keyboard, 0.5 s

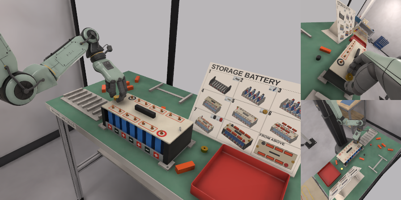R -143 429 786, 0 100 0, 77 0 -64, 30, tips 19 32 148, 30 81 150, 8 81 150, -13 48 79. Base. Camera 1414, 1 49 87, 100 -2 0

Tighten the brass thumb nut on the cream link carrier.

> q41 x1 ring 0 0 1
